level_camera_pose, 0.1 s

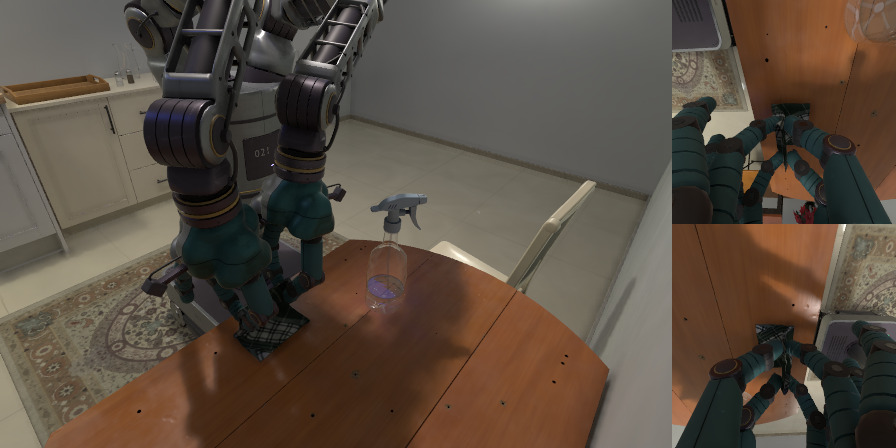R -153 496 487, 5 99 14, -78 -5 63, 0, tips 0 -15 233, 37 124 232, 0 13 236, -37 124 232. L -86 496 562, -12 99 -8, 71 4 -70, 0, tips 0 13 233, 37 -124 232, 0 -15 236, -37 -125 232. Camera 1354, 1 53 85, 100 -2 0
R462624372505599514422495563000t500500500i500500500m500500500r500500500 L479624390488599492571504430000t500500500i500500500m500500500r500500500

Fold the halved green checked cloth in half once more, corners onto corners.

R463626370502599516423492563000t500514494i500501500m500477490 L481626389485599495571507430000t500484493m500524490
